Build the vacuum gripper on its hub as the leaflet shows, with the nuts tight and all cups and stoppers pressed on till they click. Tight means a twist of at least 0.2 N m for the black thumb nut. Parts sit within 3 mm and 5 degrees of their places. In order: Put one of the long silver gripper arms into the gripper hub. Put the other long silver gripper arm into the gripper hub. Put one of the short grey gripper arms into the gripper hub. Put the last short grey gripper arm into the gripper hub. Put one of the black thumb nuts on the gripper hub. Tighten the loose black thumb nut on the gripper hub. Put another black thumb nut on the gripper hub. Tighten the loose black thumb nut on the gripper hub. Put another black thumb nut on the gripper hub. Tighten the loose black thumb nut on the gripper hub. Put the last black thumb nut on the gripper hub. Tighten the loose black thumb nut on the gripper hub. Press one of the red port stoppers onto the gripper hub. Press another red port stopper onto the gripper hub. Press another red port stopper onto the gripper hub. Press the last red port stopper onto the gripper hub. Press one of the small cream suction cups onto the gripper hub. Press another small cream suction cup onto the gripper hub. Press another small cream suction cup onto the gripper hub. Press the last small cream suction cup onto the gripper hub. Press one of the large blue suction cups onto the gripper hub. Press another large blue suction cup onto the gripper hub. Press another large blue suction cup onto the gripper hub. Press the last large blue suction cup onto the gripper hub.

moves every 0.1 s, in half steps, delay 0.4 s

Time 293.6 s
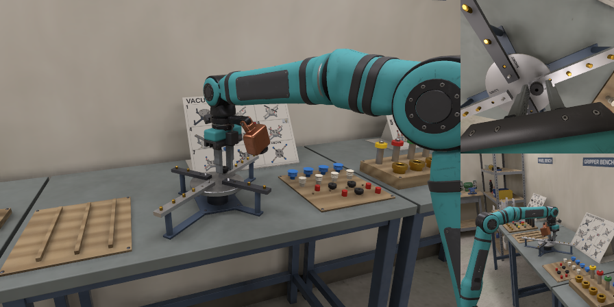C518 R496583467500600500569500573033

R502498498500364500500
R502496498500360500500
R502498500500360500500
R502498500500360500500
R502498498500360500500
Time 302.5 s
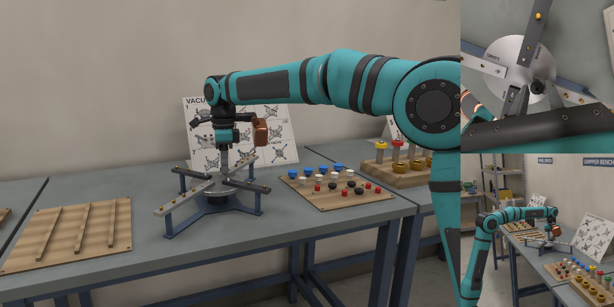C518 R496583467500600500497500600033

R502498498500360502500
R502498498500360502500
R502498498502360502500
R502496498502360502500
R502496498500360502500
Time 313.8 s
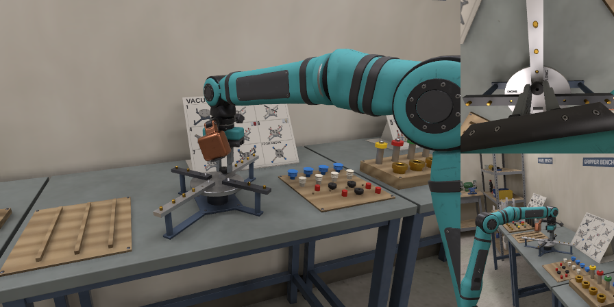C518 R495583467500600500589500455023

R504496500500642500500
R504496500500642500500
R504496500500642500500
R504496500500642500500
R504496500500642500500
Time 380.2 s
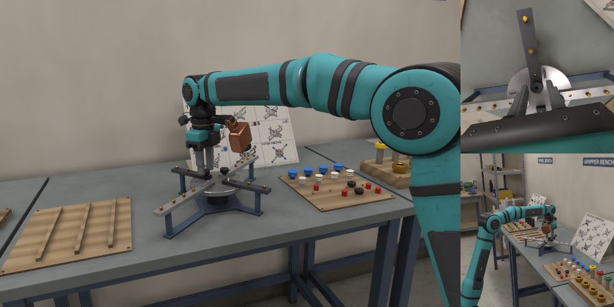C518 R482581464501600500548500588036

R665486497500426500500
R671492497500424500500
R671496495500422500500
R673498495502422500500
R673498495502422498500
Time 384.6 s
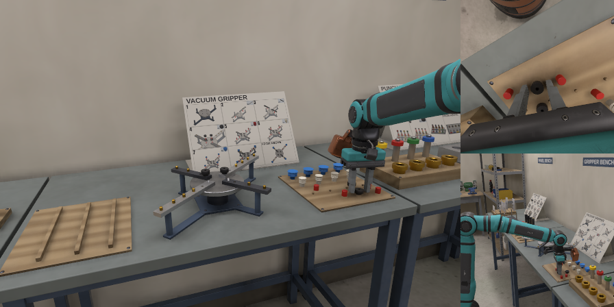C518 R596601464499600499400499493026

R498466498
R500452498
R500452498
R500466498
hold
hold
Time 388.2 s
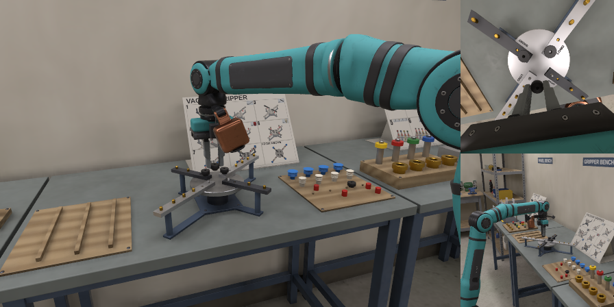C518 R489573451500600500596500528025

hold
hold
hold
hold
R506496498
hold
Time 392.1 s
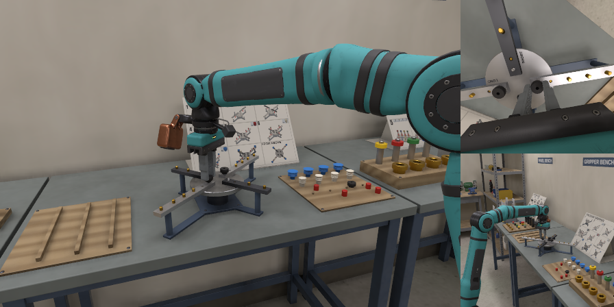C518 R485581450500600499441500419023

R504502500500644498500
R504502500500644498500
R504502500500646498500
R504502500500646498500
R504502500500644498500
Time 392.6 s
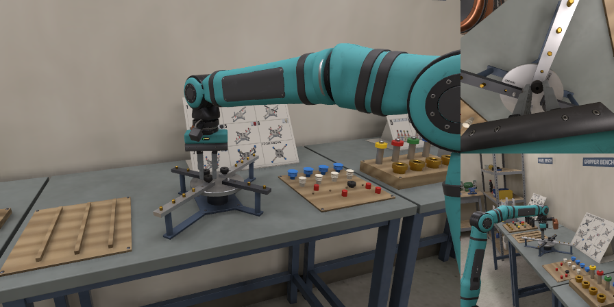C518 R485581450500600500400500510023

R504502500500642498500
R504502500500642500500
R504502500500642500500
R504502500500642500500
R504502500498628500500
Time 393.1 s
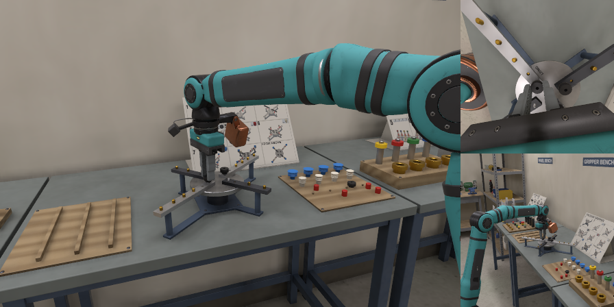C518 R484581450500600500457500590023

R504502498498588500500
hold
hold
R504502498500506498500
hold
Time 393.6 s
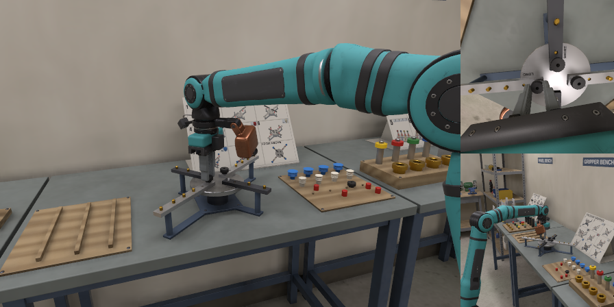C518 R484581450500600500549500587023

hold
R504502498500500500514
R504502498500500500510
R504500500
R502496500500468500500
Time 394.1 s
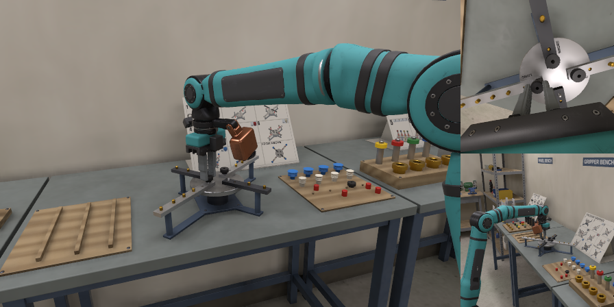C518 R484581450500600500560500580023

R502498500500424500500
R502498498500386500500
R502498498500368500500
R502498498500362500500
R502498498500360500500
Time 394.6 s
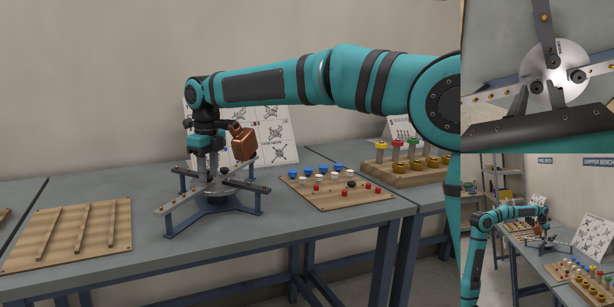C518 R485582450500600500557500582037

R502498498500360500500
R502496498502360500500
R504496498502358500500
R504496498500358500500
R504496500500358500500
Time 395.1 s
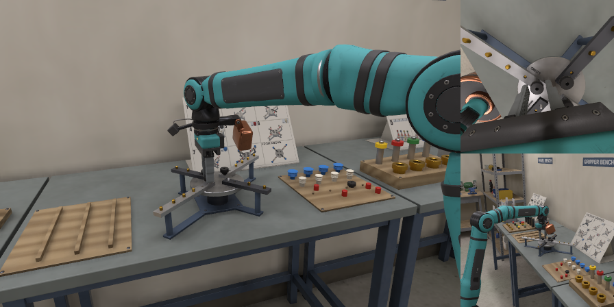C518 R485582450500600499463501593033

R502498500500360502500
R502498500500360502500
R502498498500360502500
R502496498500360500500
R502496498500360500500
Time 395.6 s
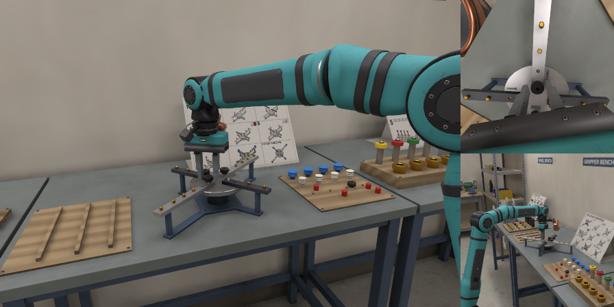C518 R485582450501600500402501518033

R502496498500358500500
R504496500500358502500
R504498500498358502500
R504498500498360500500
R502498500500360500500
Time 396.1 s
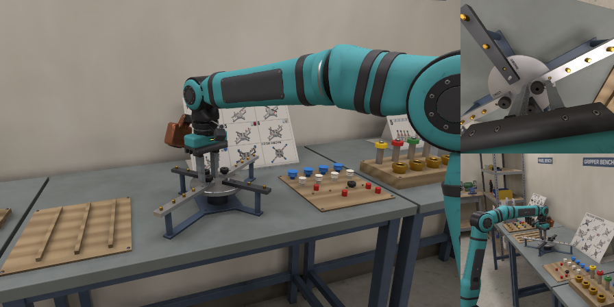C518 R485582450501600500425501434033

R502496498500360500500
R502496498500360500500
R502496498500360500500
R502498500500360500500
R502498500498358500500
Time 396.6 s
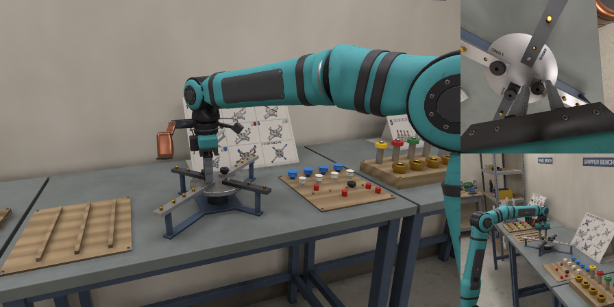C518 R485582450500600500526500403033

R502498498498358500500
R502496498500380500500
R502496498500422500500
hold
hold
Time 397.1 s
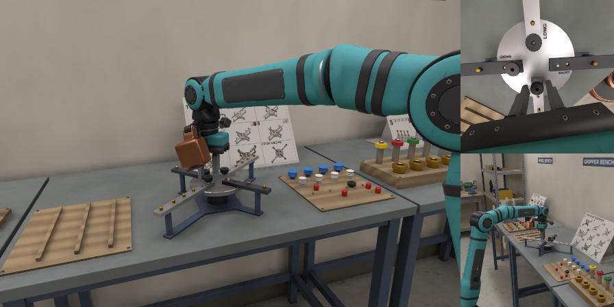C518 R485582450500600500595500470033

hold
hold
R502498498500500500479
hold
hold
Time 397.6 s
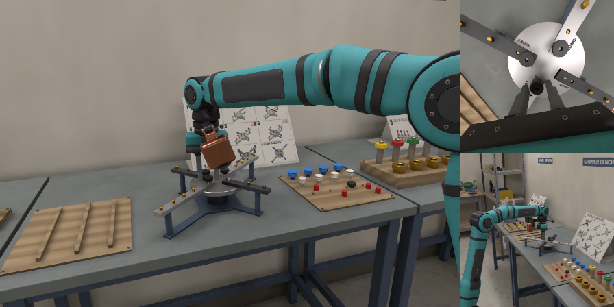C518 R485582450500600500599500514033

hold
R504498498500504500500
R504498498500540500500
R504498498500584500500
R504498498500620500500
R504498498500634500500
R504498498500640500500
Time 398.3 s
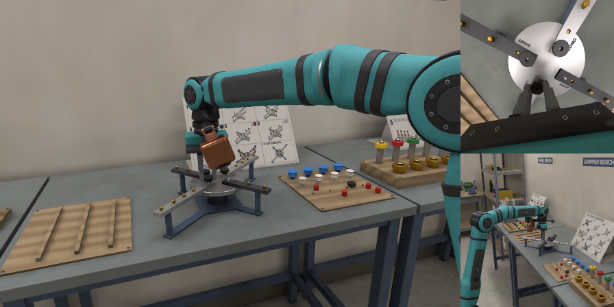C518 R485582450500600500599500514023

R504498498500642500500
R502498500500642500500
R502498500500642500500
R502498500500642500500
R502498500500642500500
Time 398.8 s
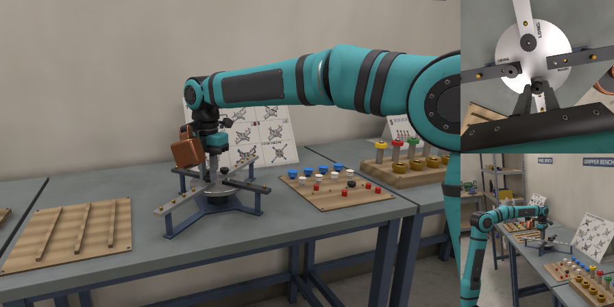C518 R485582450500600500587500451023

R502498500502642500500
R502498500502640500500
R504498500500640500500
R504498500500640500500
R504498500500642500500
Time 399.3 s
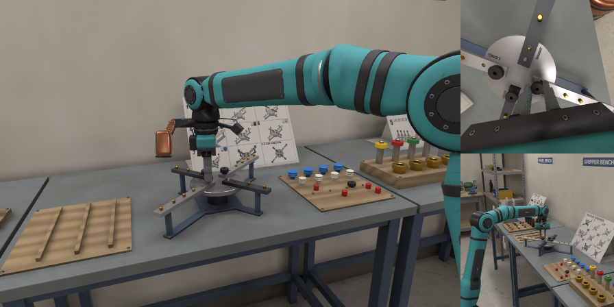C518 R485582450500600500494500400023

R504498500500642498500
R502498500500642498500
R504498500500640498500
R504498500502640498500
R504498500500640498500
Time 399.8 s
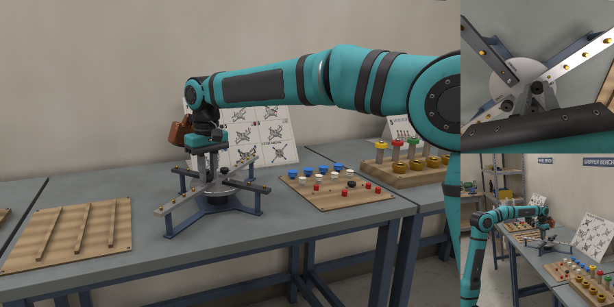C518 R485582450500600500413499451023

R504498500500642498500
R504498500500642498500
R504498500500640498500
R504498500500640498500
R504498500500640498500
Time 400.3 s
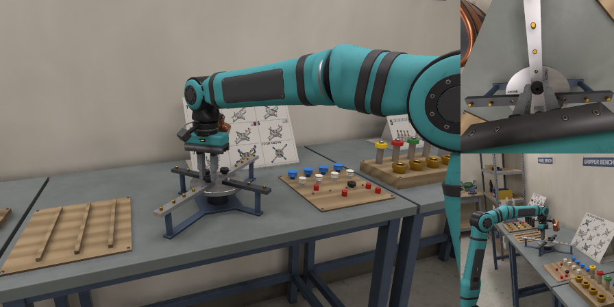C518 R485582450499600500412500548023

R504498500500642498500
R504498500500640500500
R504498500500614500500
R504498500500570500500
hold
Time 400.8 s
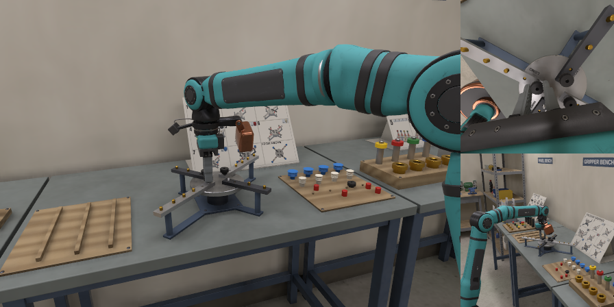C518 R484582450500600500493500600023

hold
hold
hold
R504498500500500500514
R504498498500500500510
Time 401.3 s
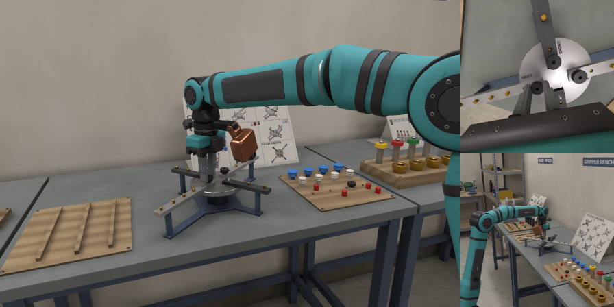C518 R485582450500600500559500580023

hold
R502496498
R502496498500488500500
R502496500500450500500
R502494500500408500500
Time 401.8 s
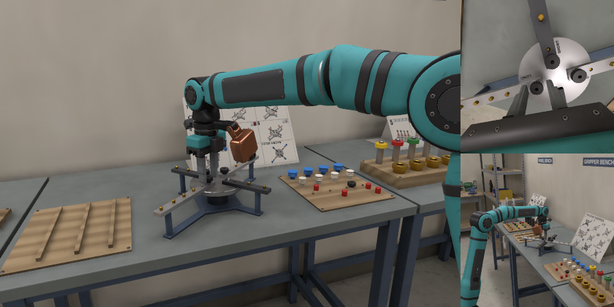C518 R485582450500600500561500580033

R502494498500378500500
R502496498500364500500
R502498498500360500500
R502498498500358500500
R502496498500358500500
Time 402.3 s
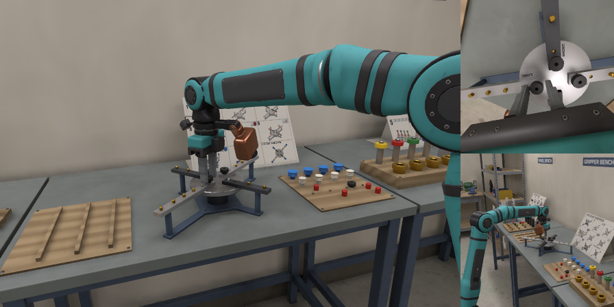C518 R485582450500600500541500591033

R502496498502360500500
R504496498502360500500
R504498498500360502500
R504498500500358502500
R502498500500358502500
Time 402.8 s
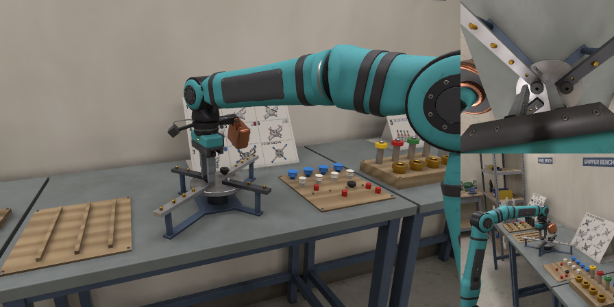C518 R485582450500600499447501585033

R502496500500360500500
R502496498500360500500
R502496498500360500500
R502498498500358502500
R502498498500360502500
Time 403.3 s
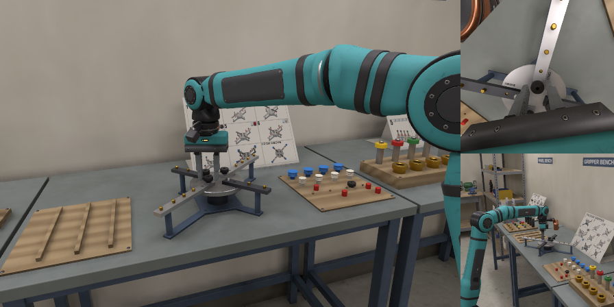C518 R485582450500600500400500500033

R504496500500360502500
R504496500500360500500
R502496500500358500500
R502498498500358500500
R502498498500360500500
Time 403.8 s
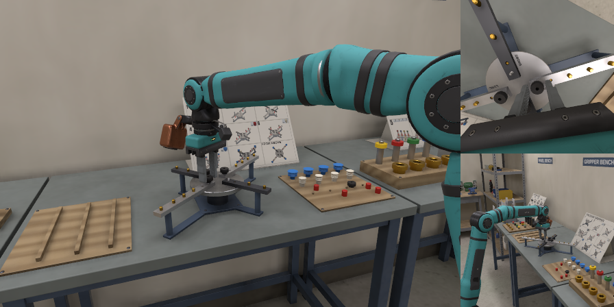C518 R485582450500600500446500416033

R502498498498360500500
R502496500498360500500
R502496500500358500500
R502496500500358500500
R502496498500362500500
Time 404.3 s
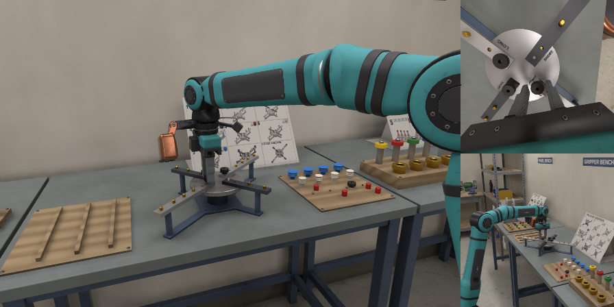C518 R485582450500600501543501410033

R502498498500396500500
R502498498500440500500
hold
hold
hold
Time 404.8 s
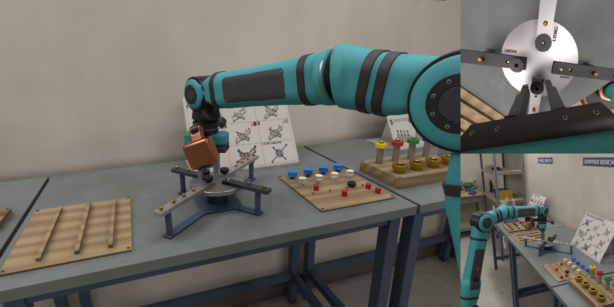C518 R485582450500600500599500488033

hold
R502498500500500500479
hold
hold
hold
R504498498500516500500
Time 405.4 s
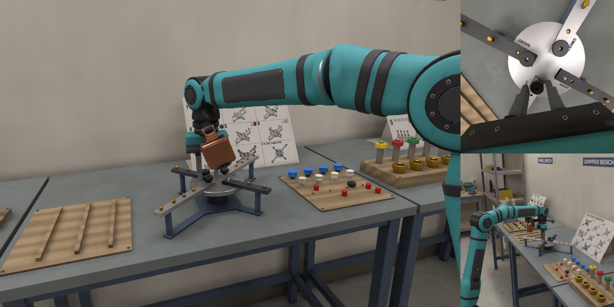C518 R485582450500600500599500514033

R504498498500558500500
R504498498500600500500
R504498498500626500500
R504498498500638500500
R504498500500640500500
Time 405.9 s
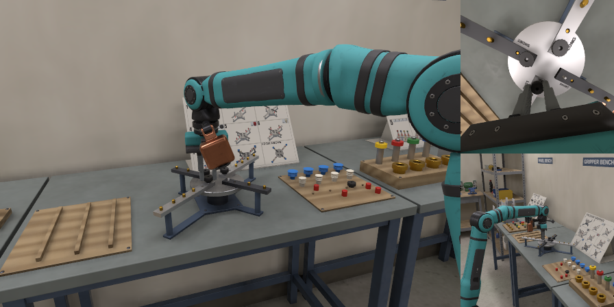C518 R485582450500600500600500510023

R504498500500642500500
R504498500500642500500
R502498500500642500500
R502498500500642500500
R502498500500642500500
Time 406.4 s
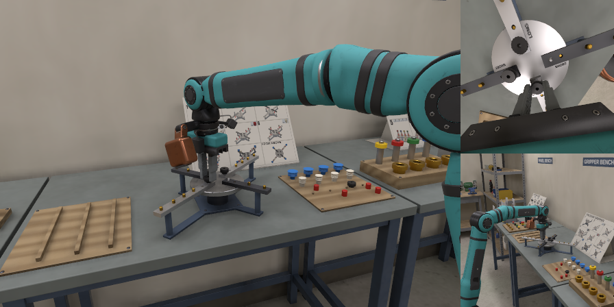C518 R485582450500600500570500429023

R504498500500642500500
R504498500500642500500
R504498500500642500500
R504498500500642500500
R504498500500642500500
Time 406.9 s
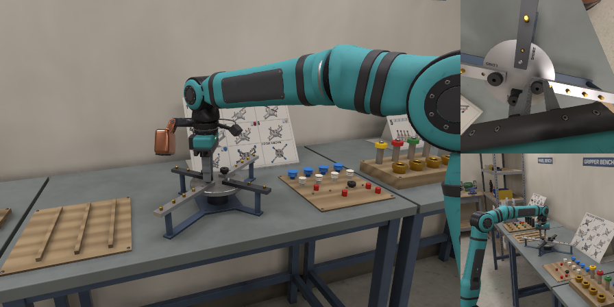C518 R485582450500600500477500403023

R504498500500642500500
R504498500500642498500
R504498500500642498500
R504498500500642498500
R504498500500642498500
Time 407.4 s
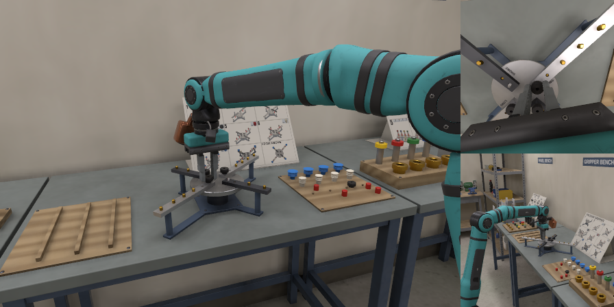C518 R485582450500600500406499467023

R504498500500642498500
R504498500500642498500
R504498500500642498500
R504498500500642498500
R504498500500642498500
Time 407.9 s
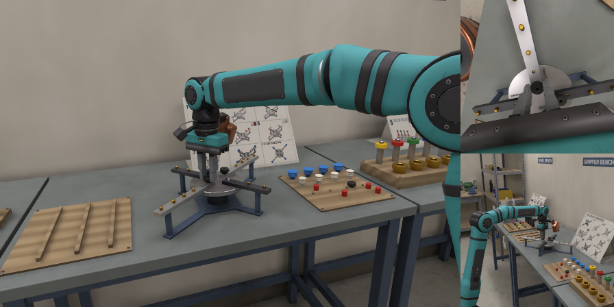C518 R485582450499600500422500562023

R504498500500642498500
R504498500500636500500
R504498500500598500500
R504498500500554500500
hold
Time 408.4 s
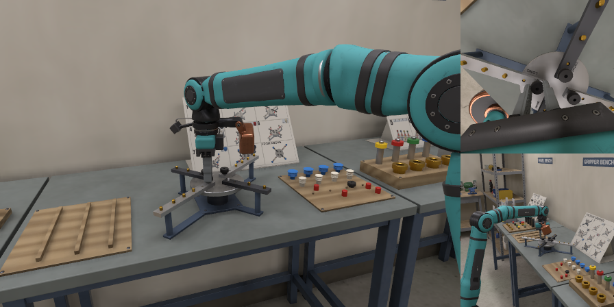C518 R485582450500600500511500599023

hold
hold
hold
R504496500500502500515
R504496500500502500510
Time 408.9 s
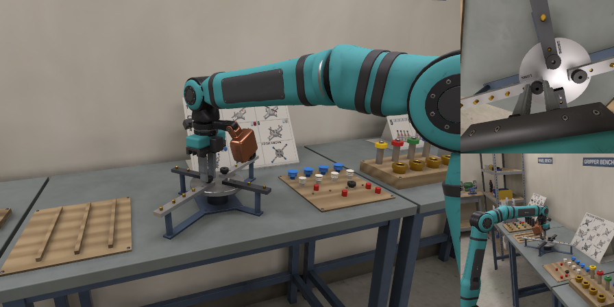C518 R485582450500600500559500581023

hold
hold
R502498498500476500500
R502496498500432500500
R502496498500392500500
R502496498500370500500
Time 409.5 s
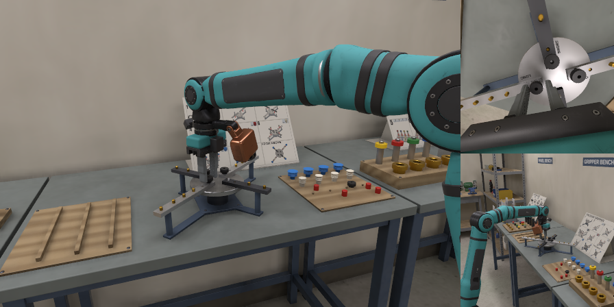C518 R485582450500600500560500580033

R502496498500362500500
R502496498500360500500
R502496498500360500500
R502498498500360500500
R502498498500360500500
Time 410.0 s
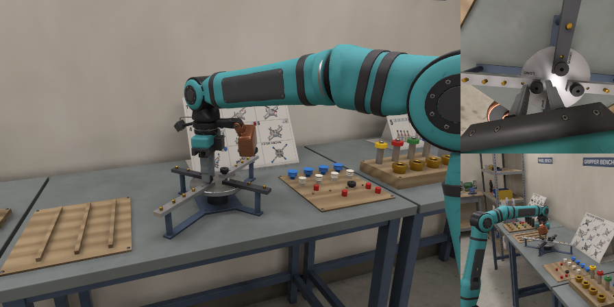C518 R485582450500600500516500599033

R502498498500358500500
R504496498500358502500
R504496498500358502500
R504496500500360502500
R502498500500360502500
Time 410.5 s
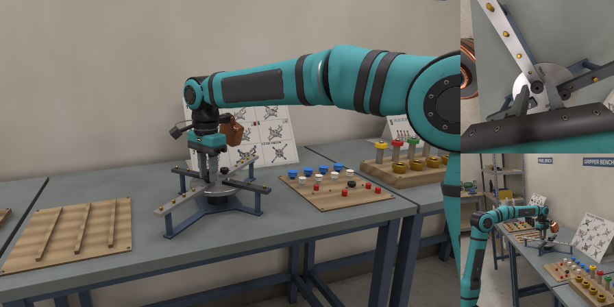C518 R485582450500600500426501567033

R502498500500360500500
R502498498500360500500
R502496498500360502500
R502496498500358502500
R504496500500358502500
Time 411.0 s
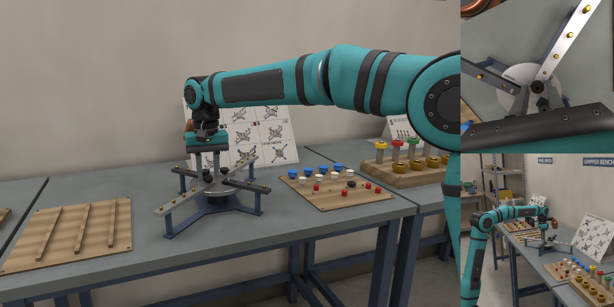C518 R485582450500600500404500472033

R502498500500358500500
R502498500500360500500
R502498498500360500500
R502496498500360500500
R502496498498360500500
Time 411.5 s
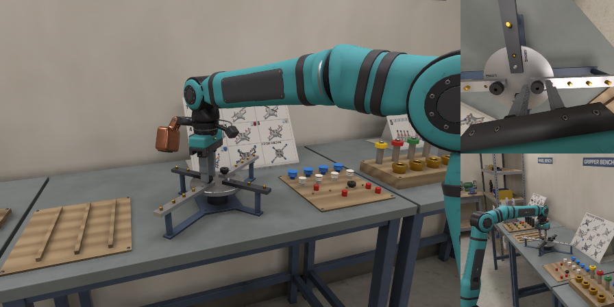C518 R485582450500600500472500404033

R502496500498360500500
R502498500498360500500
R504498498500358500500
R502496498500372500500
R502496498500412500500
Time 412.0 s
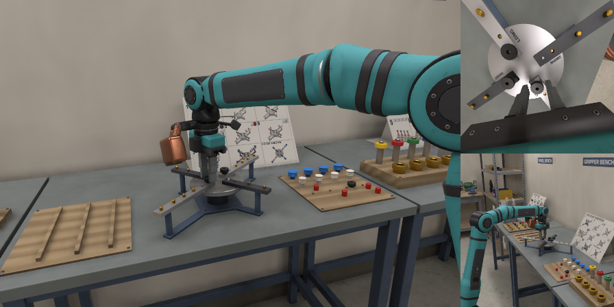C518 R485582450500600500566500425033

hold
hold
hold
hold
R504498498500500500479
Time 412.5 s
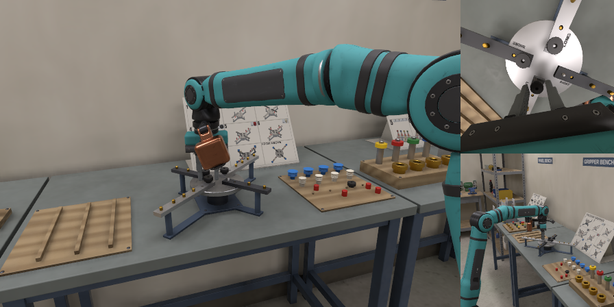C518 R485582450500600500600500507033

hold
hold
hold
R504496498500502500500
R504498498500532500500
